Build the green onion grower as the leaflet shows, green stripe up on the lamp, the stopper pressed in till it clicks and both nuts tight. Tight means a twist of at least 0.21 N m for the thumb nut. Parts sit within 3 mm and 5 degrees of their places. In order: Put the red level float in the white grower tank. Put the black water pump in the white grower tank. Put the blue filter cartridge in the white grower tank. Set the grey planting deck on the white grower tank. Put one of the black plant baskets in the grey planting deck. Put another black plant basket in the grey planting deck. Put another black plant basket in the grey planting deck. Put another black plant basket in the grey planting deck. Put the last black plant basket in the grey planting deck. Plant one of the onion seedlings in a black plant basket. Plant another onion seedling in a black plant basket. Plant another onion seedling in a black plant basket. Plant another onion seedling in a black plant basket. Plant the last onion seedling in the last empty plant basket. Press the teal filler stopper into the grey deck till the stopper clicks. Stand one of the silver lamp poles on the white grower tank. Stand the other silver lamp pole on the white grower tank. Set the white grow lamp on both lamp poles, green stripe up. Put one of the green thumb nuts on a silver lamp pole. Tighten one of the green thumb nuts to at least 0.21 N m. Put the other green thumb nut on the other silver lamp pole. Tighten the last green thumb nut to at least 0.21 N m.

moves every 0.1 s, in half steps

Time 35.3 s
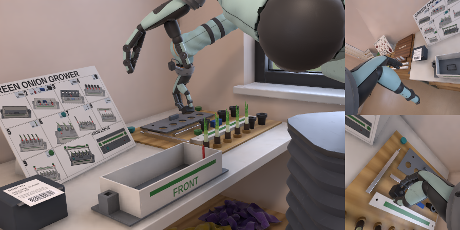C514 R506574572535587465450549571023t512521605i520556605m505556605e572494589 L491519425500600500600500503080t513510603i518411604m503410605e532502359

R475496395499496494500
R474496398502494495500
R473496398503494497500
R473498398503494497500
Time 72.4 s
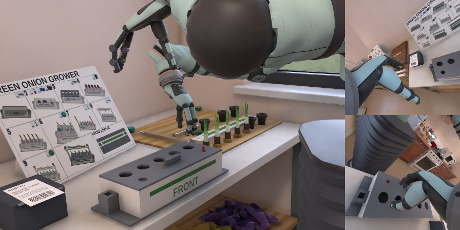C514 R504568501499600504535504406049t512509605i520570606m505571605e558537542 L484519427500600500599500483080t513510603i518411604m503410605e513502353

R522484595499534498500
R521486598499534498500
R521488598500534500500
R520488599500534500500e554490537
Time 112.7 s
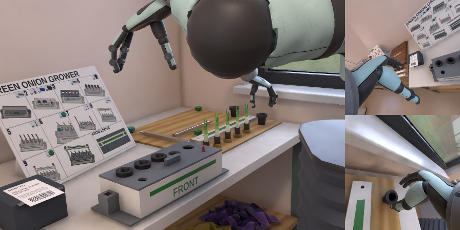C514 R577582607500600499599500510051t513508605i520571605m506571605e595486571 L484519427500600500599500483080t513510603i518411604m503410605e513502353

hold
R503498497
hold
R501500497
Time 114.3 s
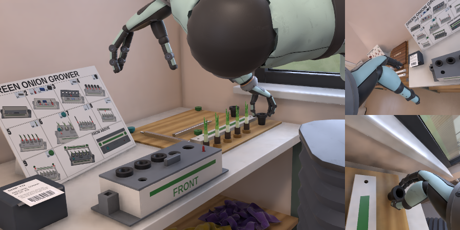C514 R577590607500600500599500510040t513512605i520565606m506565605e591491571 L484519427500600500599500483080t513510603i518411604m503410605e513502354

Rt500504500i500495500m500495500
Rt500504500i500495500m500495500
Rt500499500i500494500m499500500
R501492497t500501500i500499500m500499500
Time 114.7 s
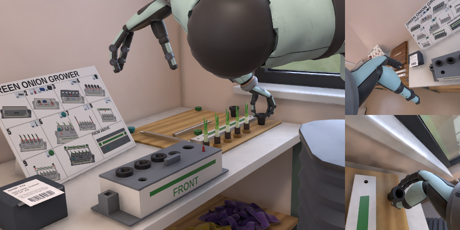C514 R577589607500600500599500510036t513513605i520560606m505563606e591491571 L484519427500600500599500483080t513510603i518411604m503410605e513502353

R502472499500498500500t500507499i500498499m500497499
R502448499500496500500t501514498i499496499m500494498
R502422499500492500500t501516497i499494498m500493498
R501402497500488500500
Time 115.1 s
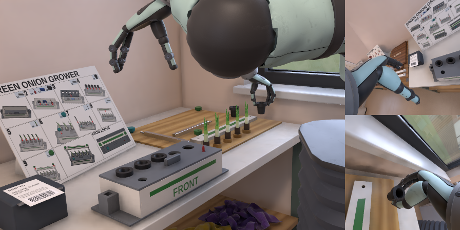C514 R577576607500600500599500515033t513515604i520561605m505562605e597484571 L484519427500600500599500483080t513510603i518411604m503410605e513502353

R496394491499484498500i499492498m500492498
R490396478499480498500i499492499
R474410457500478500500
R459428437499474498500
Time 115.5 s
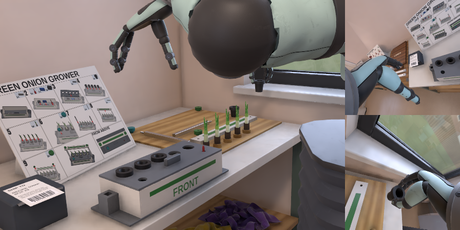C514 R572556601500600500595500531033t513515604i520560605m505561605e609475569 L485518427500600500599500483080t513510603i518411604m503410605e513502353

R447456425499472498500
R439480416499472498500
R436496410499474498500
R441506410500476500500e444500501
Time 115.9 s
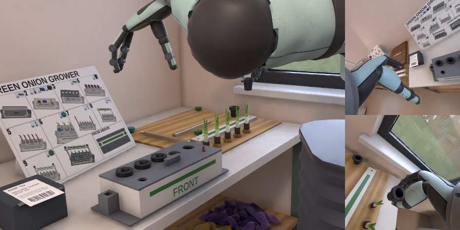C514 R559553582501600501587499550033t513515604i520560605m505561605e605475570 L484519427500600500599500483080t513510603i518411604m503410605e513502354

R444510409498476501500e433498497
R444510409498476501500e428502495
R441510410500476500500
R439512411499476498500
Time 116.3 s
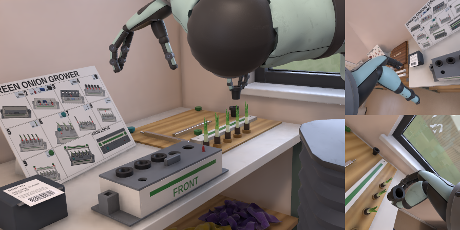C514 R545556563501600501576499565033t513515604i520560605m505561605e589475568 L485518427500600500599500483080t513510603i518411604m503410605e513502354

R441512410497476499500
R443512407498476501500
R442510408499476503500
R440510409498476501500
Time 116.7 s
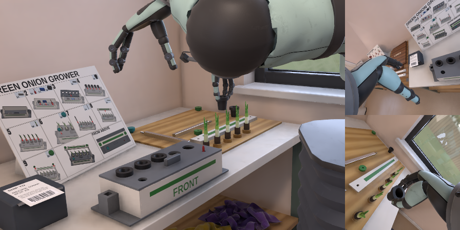C514 R531559543501600501562499578033t513515604i520560605m505561605e569478563 L484519427500600500599500483080t513510603i518411604m503410605e513502354

R440510409498476501500
R441510410498476501500
R443508411498476501500
R444508413498476501500
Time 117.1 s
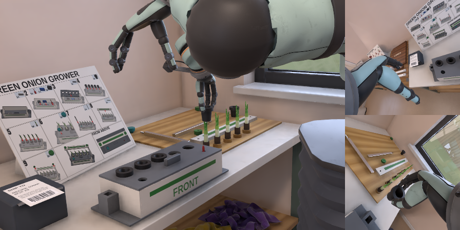C514 R517562523501600501547499588033t513515604i520560605m505561605e550482550 L484519427500600500599500483080t513510603i518411604m503410605e513502354

R442510414499476503500
R440512415501476502500
R440514415500476500500
R443516416498476501500
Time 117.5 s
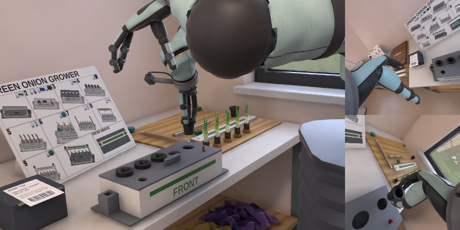C514 R504565504502600501530498595033t513515604i520560606m505561605e536485533 L484519427500600500599500483080t513510603i518411604m503410605e513502354

R449518424499476503500
R456520434499478503500
R472520458499486503500
R487518482499492503500
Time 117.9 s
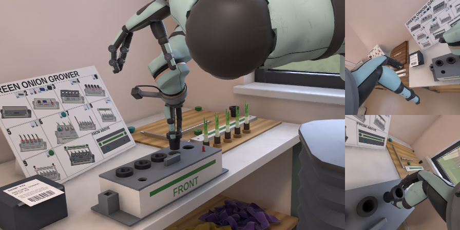C514 R495570491501600501517498599033t513515604i520560606m505561605e530490519 L484519426500600500599500483080t513510603i518411604m503410605e513502354

R497510497t502514497m500494498
hold
hold
hold
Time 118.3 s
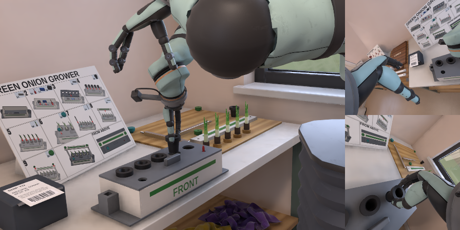C514 R495571491501600501516499599033t513515604i520560606m505561605e530491518 L484519427500600500599500483080t513510603i518411604m503410605e513502353

R503500501
R503504503499498498500
R504514505
R503524503e500528500
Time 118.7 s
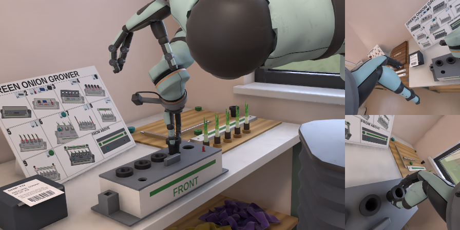C514 R495574492501600501515499599033t513515604i520560606m505561605e530492518 L484519427500600500599500483080t513510603i518411604m503410605e513502353

R503526501
R503524501
R503518501
R503514501t501511499i499494499m500495499
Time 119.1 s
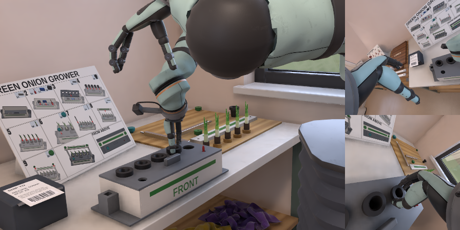C514 R495580492502600501515499599033t513515604i520560606m505561605e530497518 L484519427500600500599500483080t513510603i518411604m503410605e513502353

Rt500504500i500498500m500498500
Rt500499500i500501500m500501500
Rt500499500i500501500m500501500
Rt500498500i500502500m500502500
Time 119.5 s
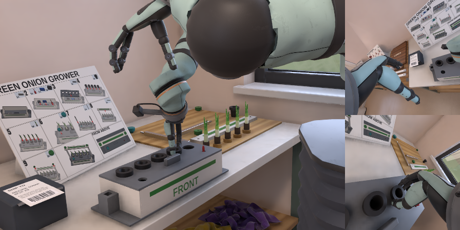C514 R495580492501600501515499599036t513513605i520561606m505562605e530498517 L484519427500600500599500483080t513510603i518411604m503410605e513502353

Rt500498500i500503500m500503500
Rt500495500i500508500m500506500
Rt500492500i500511500m500507500
Rt500492500i499511499
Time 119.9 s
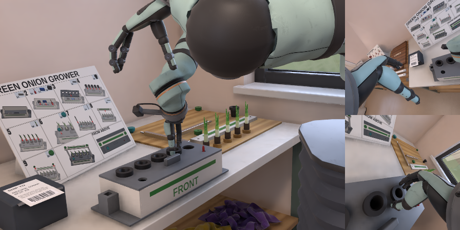C514 R495580492501600501515499599049t513508605i520570606m506568605e530498517 L484519427500600500599500483080t513510603i518411604m503410605e513502353

Rt500496500i499508499
R502494499t500501500i500501500m500502500
R502474499t500503500i500497500m500502500
R503450503497500499500m500501500
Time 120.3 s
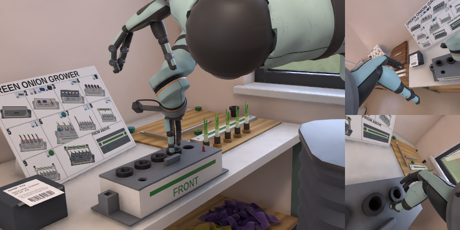C514 R495576492501600500515499599052t513507605i520572605m506571605e530496518 L484519427500600500599500483080t513510603i518411604m503410605e513502353

R505428511491496495500
R509414525486494493500i500499500
R519424548482492493500
R528442573479490492500
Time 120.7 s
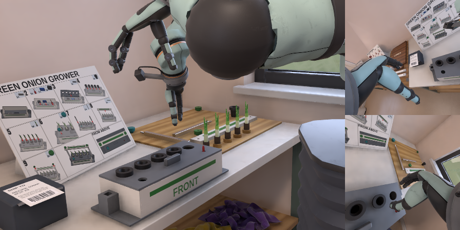C514 R498561499506599489510510599051t513508605i520571605m506571605e535484529 L484519426500600500599500483080t513510603i518411604m503410605e513502353

R533466590480488494500e563480599
R537486599482488495500
R541500598485490496500
R540506596487490499500
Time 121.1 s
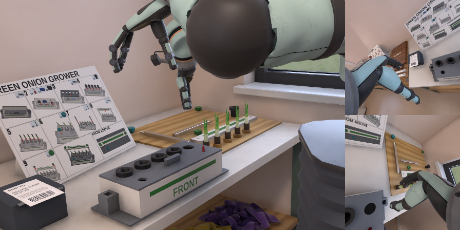C514 R506559520510597476502524597050t513508605i520571605m506571605e551480550 L484519427500600500599500483080t513510603i518411604m503410605e513502353

R539512594489490500500
R538512590491490500500
R539510592492490501500
R539510594493490505500
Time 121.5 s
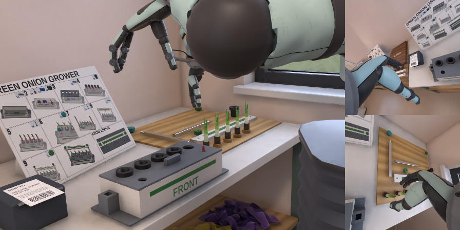C514 R514562541511595470493531595050t513508605i520571605m506571605e569480563 L484519427500600500599500483080t513510603i518411604m503410605e513502353

R540508596496490506500
R542508595498488505500
R541510593500488504500
R539512594501488506500
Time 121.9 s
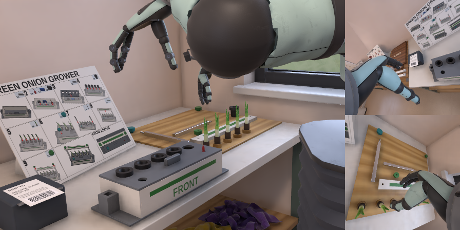C514 R523565562510595469484532593050t513508605i520571605m506571605e586480569 L485518427500600500599500483080t513510603i518411604m503410605e513502354

R539512594502488505500
R539512594505488507500
R541514593507488506500
R542514591509488505500
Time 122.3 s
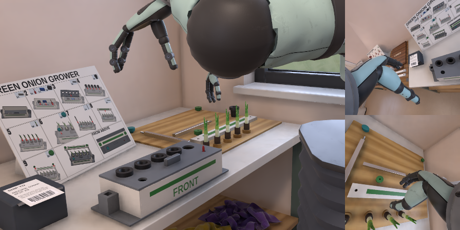C514 R532568584509596473473528592050t513508605i520571605m506571605e598479571 L484518427500600500599500483080t513510603i518411604m503410605e513502354

R540512590511486506500
R540512590511484506500
R540512590513486505500
R540512590517486503500
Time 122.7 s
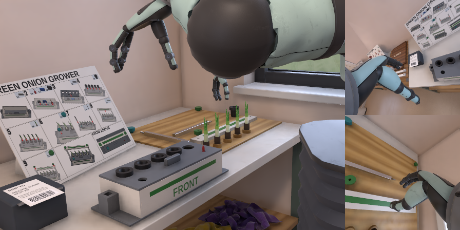C514 R541572605508598483462519590050t513508605i520571605m506571605e603480571 L484518427500600500599500483080t513510603i518411604m503410605e513502354

R540510590519484503500
R537510589519482503500
R535516589521482502500
R534522588522482499500
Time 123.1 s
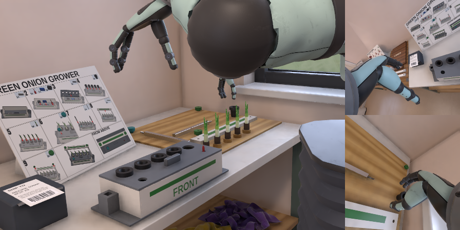C514 R549576626509600498450506586050t513508605i520571605m506571605e603483571 L484518427500600500599500483080t513510603i518411604m503410605e513502354

R535524579521484497500e471530504
R531524565521486497500e477530502
R518520540517490499500
R507518516509494500500
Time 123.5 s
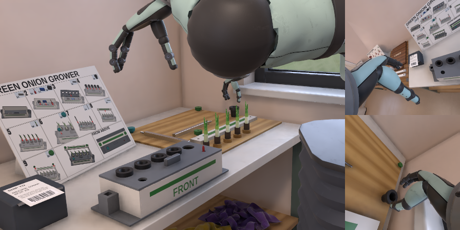C514 R555582638510599511442497581050t513508605i520571605m506571605e599489572 L484519427500600500599500483080t513510603i518411604m503410605e513502353

R503510503504498500500
hold
hold
hold
hold
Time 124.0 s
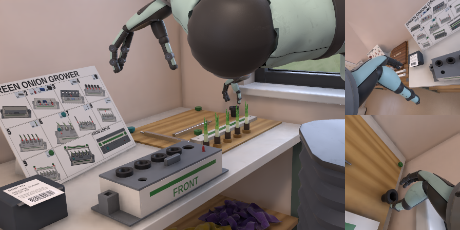C514 R555583639510599512441496581050t513508605i520571605m506571605e598491572 L484519427500600500599500483080t513510603i518411604m503410605e513502353

R500496496
R499494494
R501494493
hold
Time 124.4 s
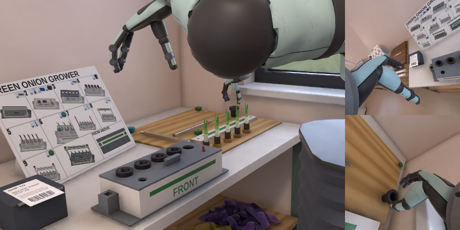C514 R554582638510599512441496581050t513508605i520571605m506571605e599490572 L484519427500600500599500483080t513510603i518411604m503410605e513502353

hold
R507514497
R511532500
R512530501
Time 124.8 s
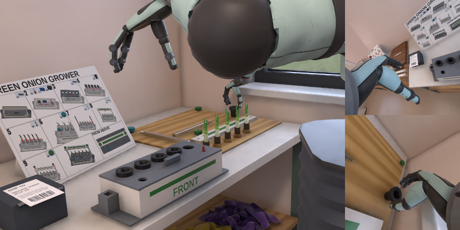C514 R556587638510599512441496581050t513508605i520571605m506571605e598493572 L484519427500600500599500483080t513510603i518411604m503410605e513502353

R507522501
R504510500
hold
hold
Rt500502500i500497500m500497500
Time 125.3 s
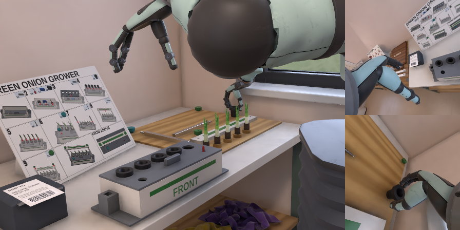C514 R556590639510599512441496581050t513508605i520571605m506571605e597496572 L484519427500600500599500483080t513510603i518411604m503410605e513502353

Rt500504500i500495500m500495500
Rt500504500i500495500m500495500
Rt500504500i500495500m500495500
Rt500504500i500495500m500495500
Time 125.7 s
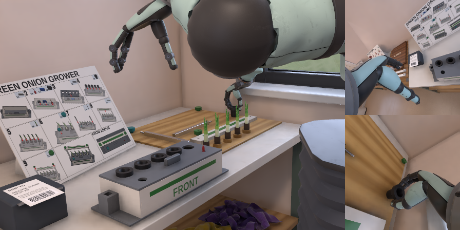C514 R556590639510599512441496581040t513512605i520565605m506565605e597496572 L484519427500600500599500483080t513510603i518411604m503410605e513502353

Rt500504500i500495500m500495500
Rt500504500i500495500m500495500
Rt500499500i500501500m500495500
R500492496t500502500i500499500m500499500
